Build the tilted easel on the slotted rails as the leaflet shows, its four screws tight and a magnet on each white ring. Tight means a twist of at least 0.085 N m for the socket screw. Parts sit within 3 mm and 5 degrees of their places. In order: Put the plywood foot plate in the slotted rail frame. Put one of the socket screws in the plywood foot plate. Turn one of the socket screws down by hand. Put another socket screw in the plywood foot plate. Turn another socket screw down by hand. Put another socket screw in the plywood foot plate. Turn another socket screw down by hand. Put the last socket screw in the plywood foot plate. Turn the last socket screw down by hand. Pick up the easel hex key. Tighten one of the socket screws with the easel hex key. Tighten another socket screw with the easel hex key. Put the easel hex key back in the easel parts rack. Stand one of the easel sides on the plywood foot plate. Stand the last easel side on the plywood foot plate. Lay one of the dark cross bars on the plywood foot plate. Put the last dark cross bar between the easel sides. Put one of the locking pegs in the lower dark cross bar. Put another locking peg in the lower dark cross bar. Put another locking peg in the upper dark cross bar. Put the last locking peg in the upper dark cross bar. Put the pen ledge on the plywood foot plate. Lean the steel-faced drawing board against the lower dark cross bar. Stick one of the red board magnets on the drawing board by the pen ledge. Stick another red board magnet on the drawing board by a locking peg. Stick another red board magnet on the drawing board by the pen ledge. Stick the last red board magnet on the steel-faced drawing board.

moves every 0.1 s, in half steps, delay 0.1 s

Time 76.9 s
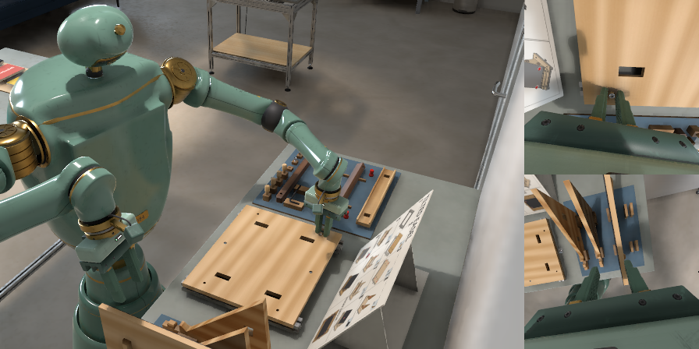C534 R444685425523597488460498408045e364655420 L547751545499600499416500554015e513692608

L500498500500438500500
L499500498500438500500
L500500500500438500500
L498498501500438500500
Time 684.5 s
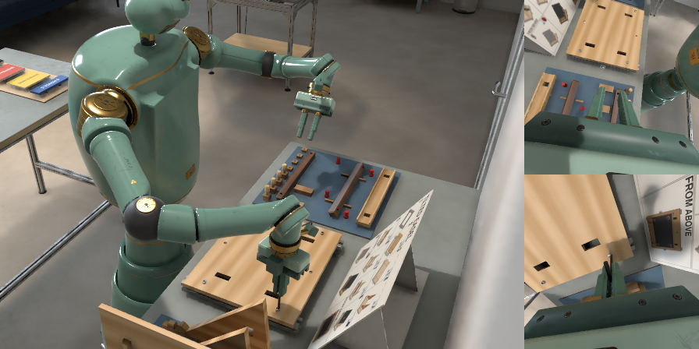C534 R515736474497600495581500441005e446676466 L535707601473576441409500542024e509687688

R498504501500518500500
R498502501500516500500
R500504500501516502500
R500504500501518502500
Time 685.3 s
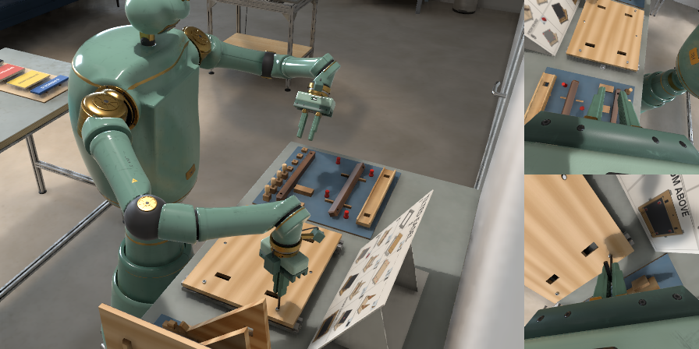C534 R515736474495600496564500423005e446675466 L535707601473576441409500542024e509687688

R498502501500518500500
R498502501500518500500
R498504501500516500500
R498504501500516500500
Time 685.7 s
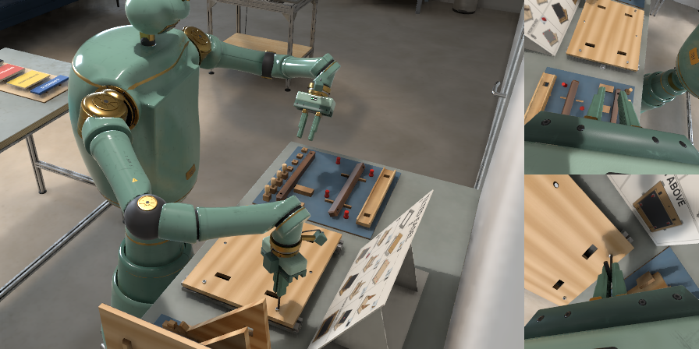C534 R515736475495600496554500416005e446675466 L535708601473576441409500542024e509687688

R500504500501518502500
R500502500501518502500
R498504501500516500500
R498504501500516500500
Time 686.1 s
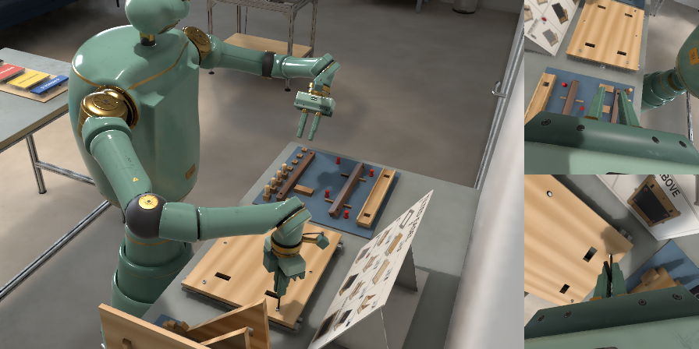C534 R515736475494600497544500410005e447675466 L535707601473576441409500542024e509687688

R498504501500516500500
R498504501500518500500
R498504501500518500500
R497504500502518499500
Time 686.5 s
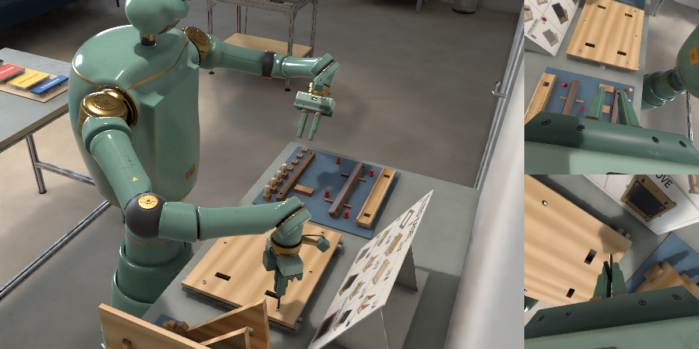C534 R515736475494600498532500405005e447674466 L535707601473576441409500542024e509687688

R498504501500516500500
R498504501500516500500
R500504500501516502500
R500502500501518502500
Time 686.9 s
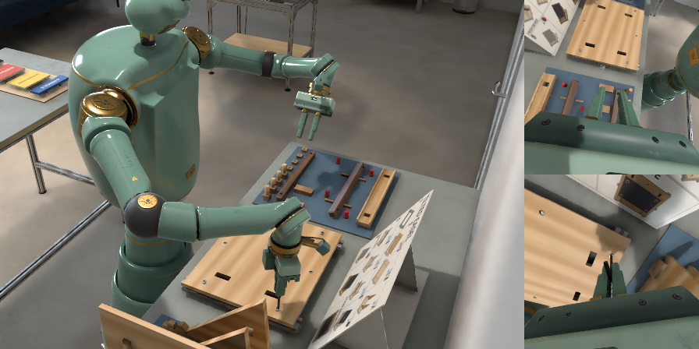C534 R515736475495600499520500402005e446674466 L535707601473576441409500542024e509687688

R498502501500518500500
R498504501500516500500
R498504501500516500500
R498504501500516500500
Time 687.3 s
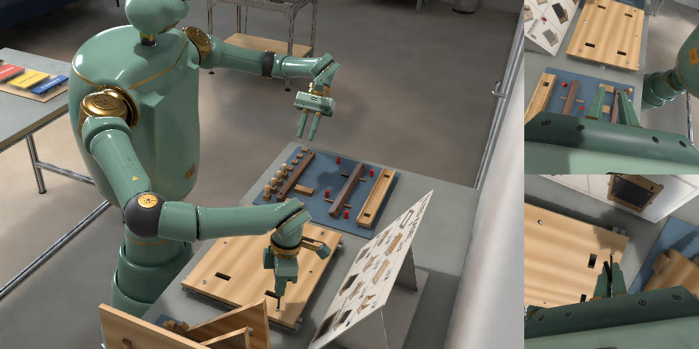C534 R515736475494600500508500400005e447674466 L535707601473576441409500542024e509687688

R498502501500518500500
R498504501500518500500
R498504501500516500500
R498504501500516500500
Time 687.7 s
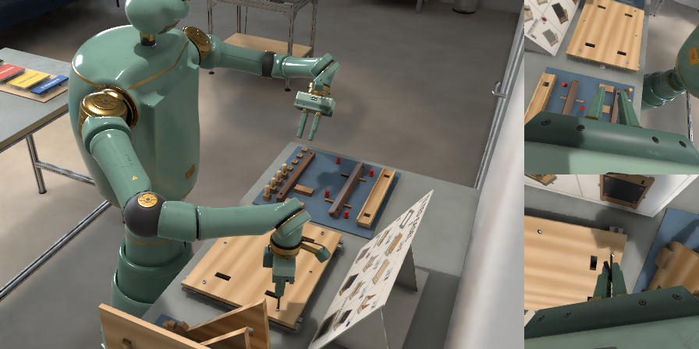C534 R515736475494600500496500400005e446673466 L535707601473576441409500542024e509687688

R500504500501518502500
R500502500501518502500
R498504501500516500500
R500504500500516500500
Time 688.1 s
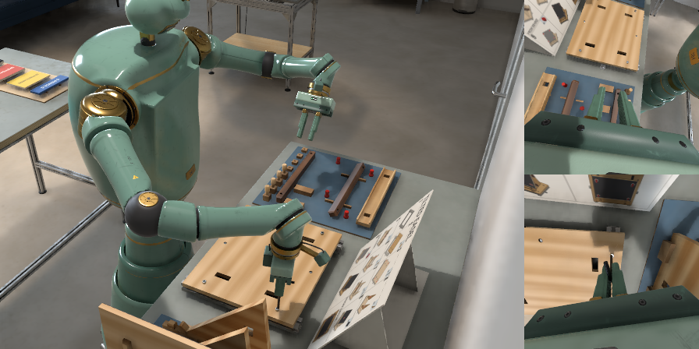C534 R515736475494600501484500401005e447673466 L535708601473576441409500542024e509687688

R498504501500518500500
R498504501500518500500
R498504501500516500500
R498502501500516500500
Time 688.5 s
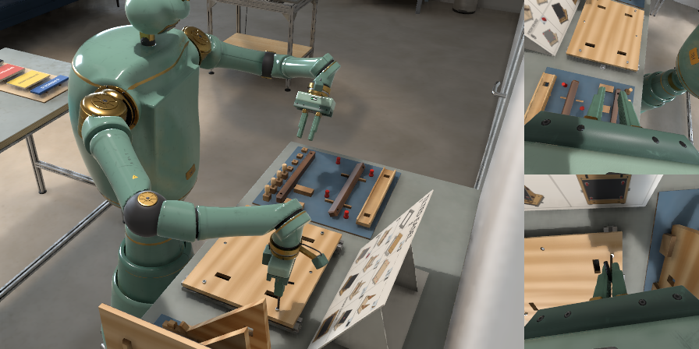C534 R515736475495600502472500404005e446673466 L535707601473576441409500542024e509687688

R498504501500518500500
R500504500500518500500
R500504500500518500500
R500502500500516500500
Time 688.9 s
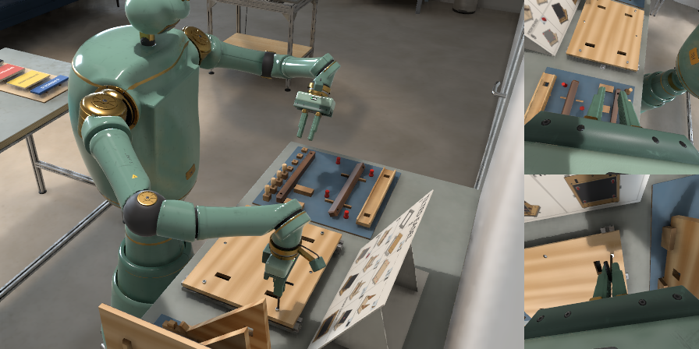C534 R515736475495600502460500408005e446672466 L535707601473576441409500542024e509687688

R501502502500516500500
R500504503500518500500
R500504503500518500500
R498502501500516500500
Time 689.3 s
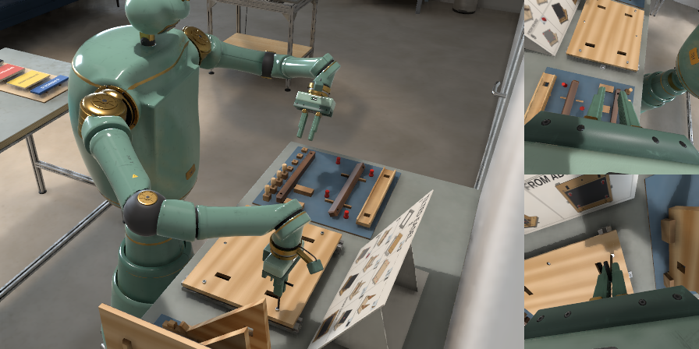C534 R515736475495600502449499414005e446672466 L535707601473576441409500542024e509687688

R499504498503516500500
R497504500502518499500
R500504500500518500500
R500504503498516501500
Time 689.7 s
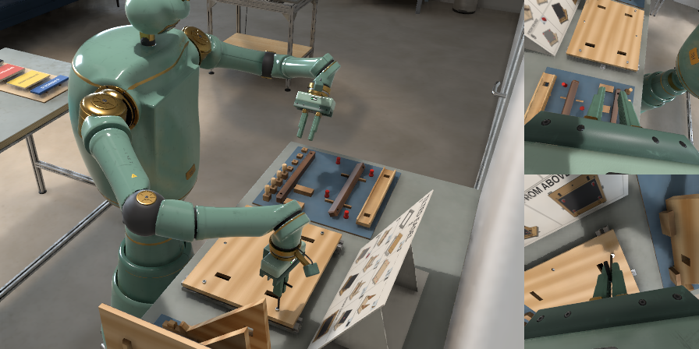C534 R515736475496600504439500421005e446672465 L535707601473576441409500542024e509687688

R498504501500516500500
R498504501500516500500
R500504500501518502500
R498504501500518500500
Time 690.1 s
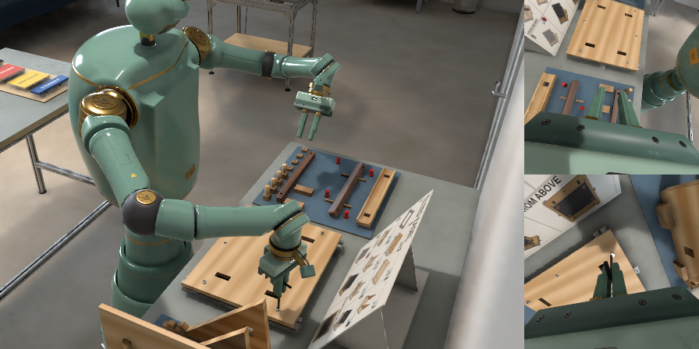C534 R515736475496600504430500428005e446671465 L535707601473576441409500542024e509687688

R500504500500516500500
R500502500500516500500
R500504500500518500500
R500504500500518500500
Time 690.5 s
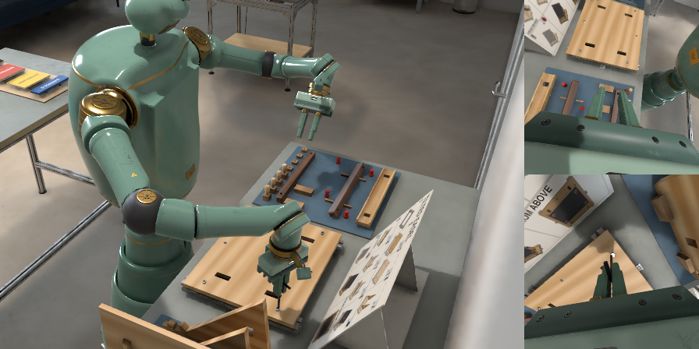C534 R515736475496600504422500437005e446671465 L535707601473576441409500542024e509687688

R498502501500516500500
R498502501500516500500
R500504500500518500500
R500504500500518500500
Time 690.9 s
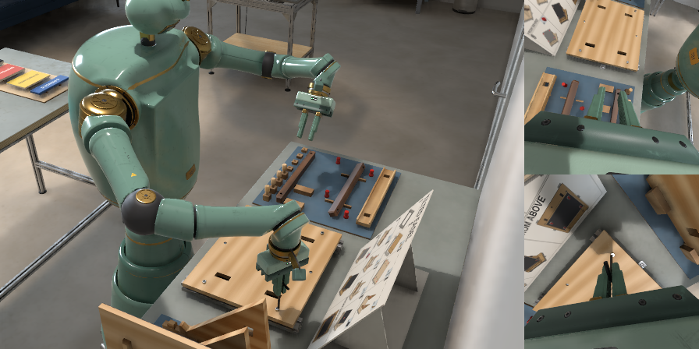C534 R515736475497600505416500446005e446671465 L535708601473576441409500542024e509687688

R500504500500516500500
R500502500500516500500
R500504500500518500500
R500504500500518500500
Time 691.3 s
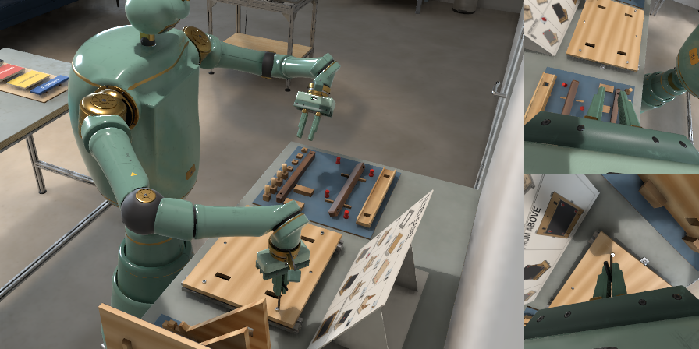C534 R515736475497600505409500458005e446670465 L535707601473576441409500542024e509687688

R498502501500516500500
R498502501500516500500
R498504501500518500500
R500504500500514500500
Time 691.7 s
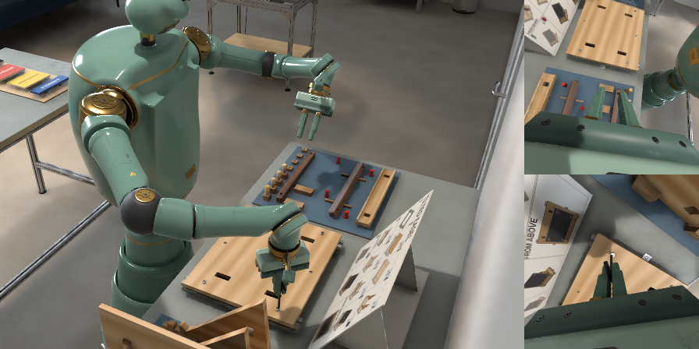C534 R515736475498600505405500470005e445670464 L535707601473576441409500542024e509687688

hold
hold
R500500500
R500496500
R500494500
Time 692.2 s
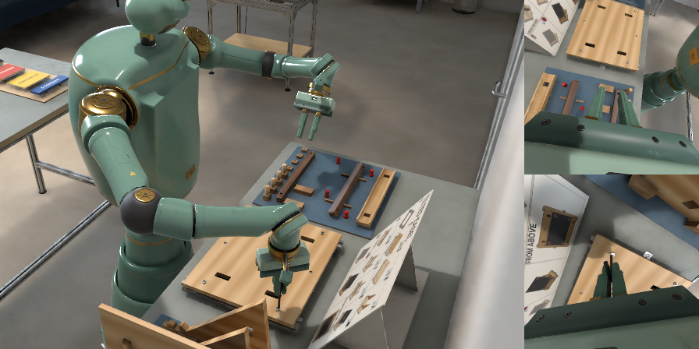C534 R515736475498600506403500474005e445670464 L535708601473576441409500542024e509687688

R500492503
R500492503
hold
hold
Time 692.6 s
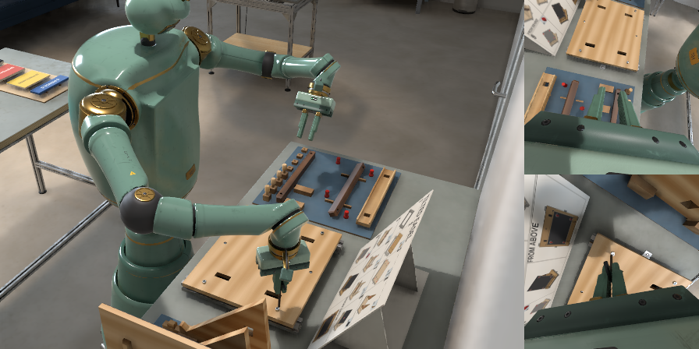C534 R516735475498600505403500474005e445669464 L535707601473576441409500542024e509687688

hold
R499498498502494499500
R499498498502464499500
R497498500500432500500
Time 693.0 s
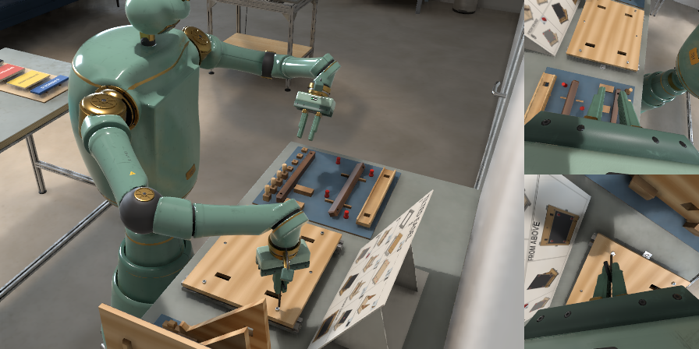C534 R516735475498600506405500469005e445669464 L535707601473576441409500542024e509687688

R497500502499414498500
R497500500499412498500
R500498500498412501500
R500500500498412501500
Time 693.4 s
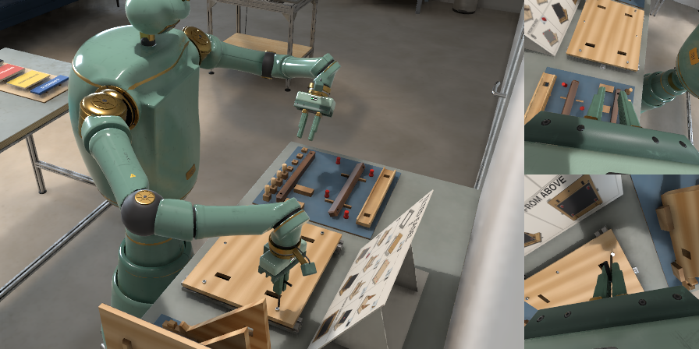C534 R515735475496600504440501420005e445671465 L535707601473576441409500542024e509687688

R499500498500412500500
R498500497500412500500
R499498498500412500500
R499500498500412500500
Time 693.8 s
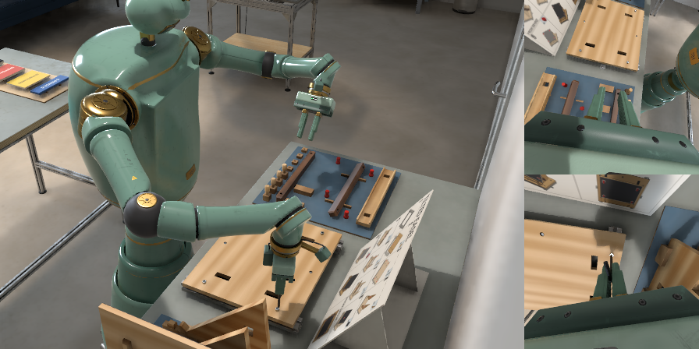C534 R515735475494600500501500400005e446673466 L535707601473576441409500542024e509687688

R500498500500412500500
R500500500499412498500
R500500500499410498500
R499498498500412500500
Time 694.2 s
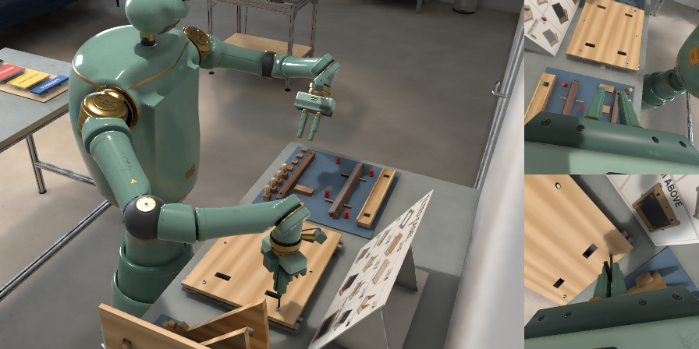C534 R515735474496600497562500421005e446675466 L535708601473576441409500542024e509687688

R500498500498412501500
R500498500500418500500
R500500500500448500500
hold
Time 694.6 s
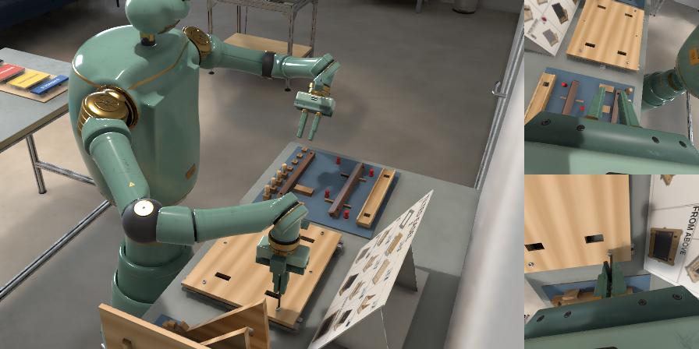C534 R515735474498600495596500471005e445678466 L535708601473576441409500542024e509687688

R498500501499498498500
hold
R498498501500500500500
R500498500
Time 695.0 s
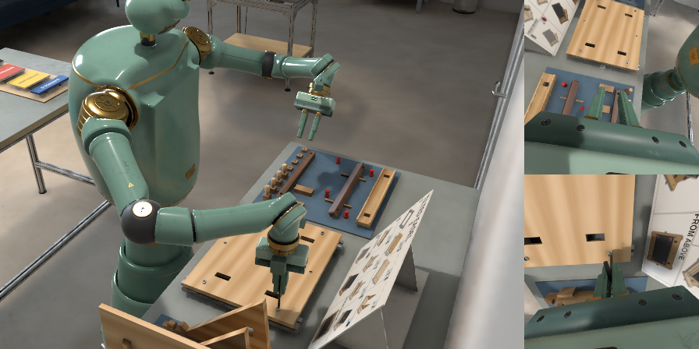C534 R515735474499600494597499474005e444678466 L535708601473576441409500542024e509687688

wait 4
R498498501
hold
hold
R498500501
hold
hold
hold
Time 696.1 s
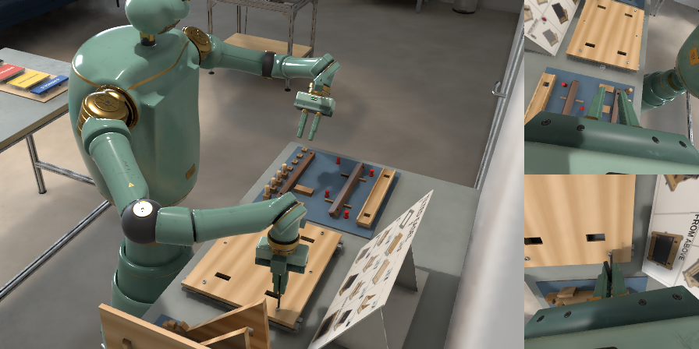C534 R515735474499600494597500474005e444678466 L535708601473576441409500542024e509687688

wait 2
R498502501
R498504501
R500504500
R500504500
R498504501
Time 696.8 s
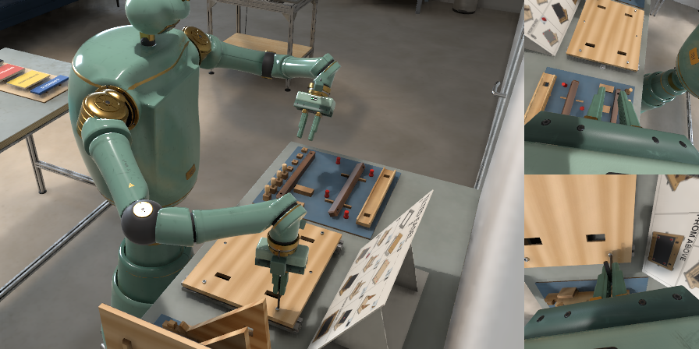C534 R515736474499600494597500474005e444678466 L535708601473576441409500542024e509687688

R498504501
R499506498
hold
hold
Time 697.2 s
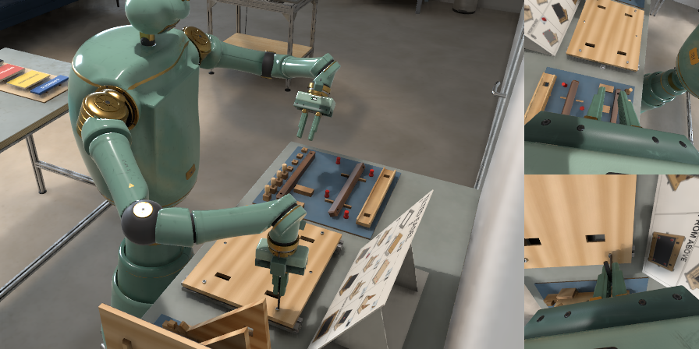C534 R515736474499600494597499474005e444679466 L535707601473576441409500542024e509686688

hold
hold
R500504500
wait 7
R497502500
hold
R497500500
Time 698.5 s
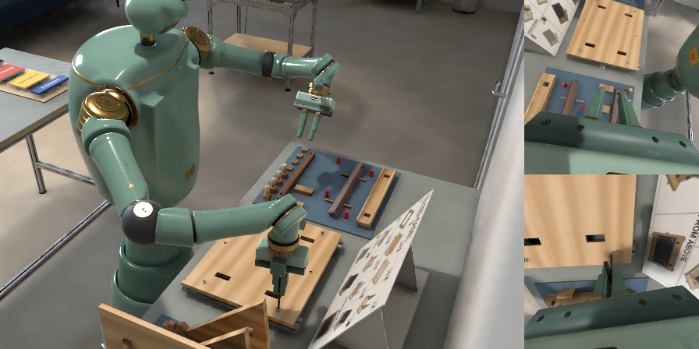C534 R515736474499600494597499474005e444679466 L535708601473576441409500542024e509687688

hold
R499498498
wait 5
R498500501
R498502501
R498504501
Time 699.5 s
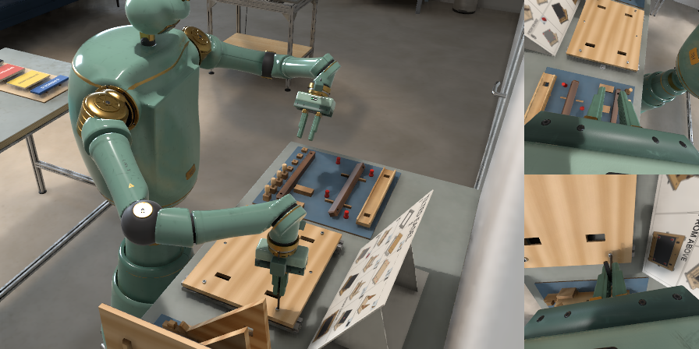C534 R515736474499600494597500474005e444679466 L535707601473576441409500542024e509687688

R498506501
R498506501500504500500
R498506501501510502500
R498506501501516502500
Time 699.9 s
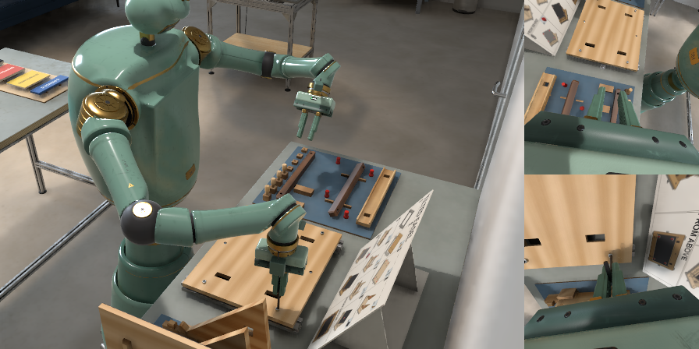C534 R515736474499600494596499472005e444679466 L535707601473576441409500542024e509687688

R498506501500518500500
R497504500500520500500
R499504498503520500500
R499504498501520502500
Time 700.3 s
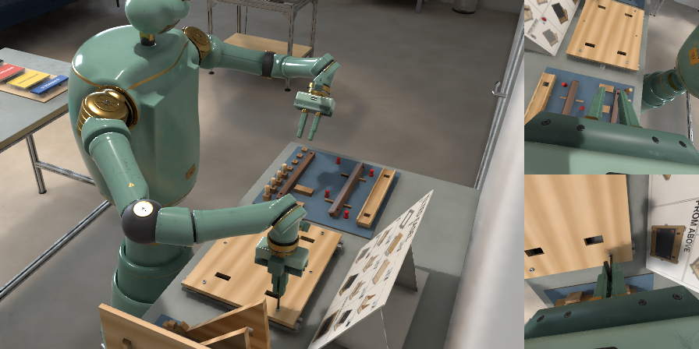C534 R515736474498600494591499460005e444678466 L535708601473576441409500542024e509687688

R497506500500520500500
R497504500500520500500
R497504500500520500500
R497504500500518500500
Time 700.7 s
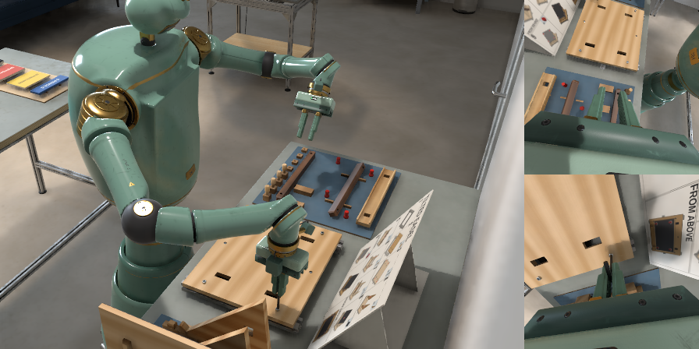C534 R515736474498600495585500447005e445678466 L535707601473576441409500542024e509687688

R498504501500518500500
R500502500500516500500
hold
R500496500
